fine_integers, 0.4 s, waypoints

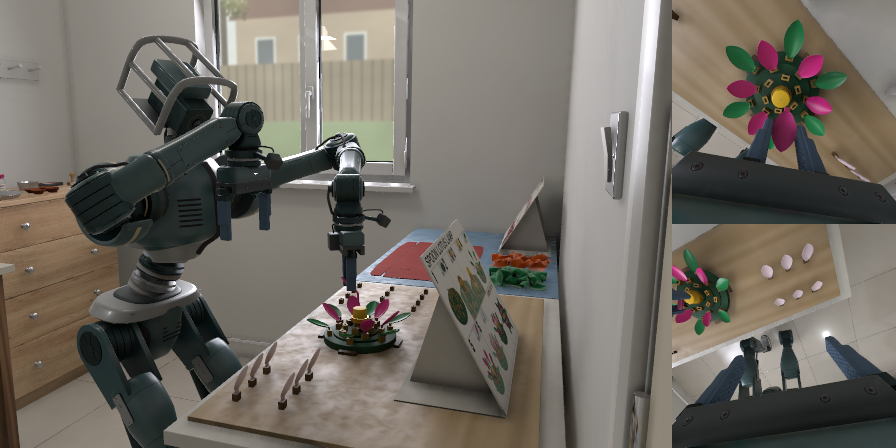R 377 -178 295, 0 0 -100, 0 -100 0, 110. L 485 44 148, 1 1 -100, 62 -78 0, 31. Base. Camera 1065 -1068 496, -48 86 -17, 88 48 0
37665,-17771,29511,31410,-3,-4,11000,48511,4441,14778,-29642,-10352,-233,3100,0,0,0

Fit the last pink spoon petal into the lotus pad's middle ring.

37666,-17770,29526,31417,-2,-1,11000,47601,535,10907,-26025,-17674,-54,2700,-47,26,1
